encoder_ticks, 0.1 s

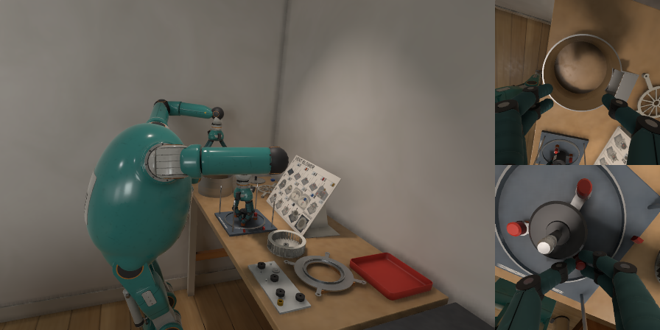R joints 101 41 -93 114 84 -73 150, 377 -43 45, 5 -3 -100, 57 -82 5, 3, tips 0 -10 144, 12 10 146, -12 11 145. L joints 97 105 -80 113 -74 88 42, 378 419 216, 0 1 -100, 98 21 0, 68, tips 0 43 145, 12 -42 147, -12 -42 147. Torso joints 468. Base. Camera -115 -1180 615, 39 89 -25, 92 -38 8
3192,2512,992,3343,3001,1222,3757,3,0,-10,144,12,10,146,-12,11,145,3155,3240,1142,3336,1211,3044,2522,68,0,43,145,12,-42,147,-12,-42,147,468,0,0,2048

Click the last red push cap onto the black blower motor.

3195,2516,995,3348,3006,1220,3757,0,0,3,139,12,0,141,-12,1,142,3158,3243,1145,3338,1212,3046,2522,69,0,43,145,12,-42,147,-12,-43,147,467,0,0,2048
